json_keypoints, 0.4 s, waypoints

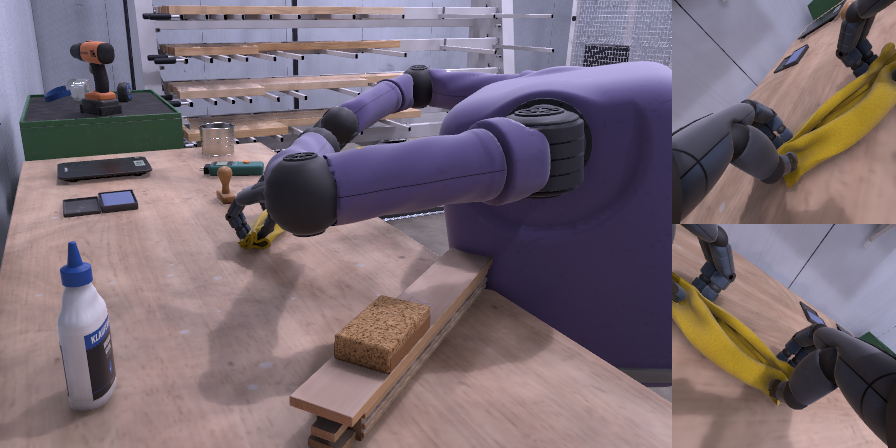R 589 25 23, 11 12 -99, 94 32 15, 21, tips 18 25 104, 26 61 105, 7 61 105. L 556 177 25, 15 -5 -99, -98 -14 -15, 16, tips 18 -29 103, 26 -60 105, 7 -60 105. Camera 45 1075 389, 35 -88 -32, -93 -37 0
{"right": {"points": [575.1, 10.7, 141.7, 569.8, 18.0, 20.3, 607.7, 31.1, 26.3], "thumb": [17.8, 24.8, 104.1], "index": [26.3, 61.0, 105.2], "middle": [7.2, 61.0, 105.2]}, "left": {"points": [537.3, 182.7, 143.0, 538.3, 174.8, 22.0, 573.1, 179.6, 27.2], "thumb": [17.9, -28.8, 103.1], "index": [26.3, -59.9, 105.2], "middle": [7.2, -59.9, 105.2]}}

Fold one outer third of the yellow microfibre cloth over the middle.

{"right": {"points": [572.0, 10.4, 141.8, 556.2, 14.0, 18.8, 615.2, 34.4, 28.0], "thumb": [16.3, 8.9, 106.2], "index": [26.3, 68.0, 106.2], "middle": [7.2, 68.0, 106.2]}, "left": {"points": [533.2, 181.6, 141.9, 522.9, 172.3, 19.1, 581.1, 180.3, 28.0], "thumb": [16.9, -11.3, 105.4], "index": [26.3, -66.9, 106.7], "middle": [7.2, -66.9, 106.7]}}
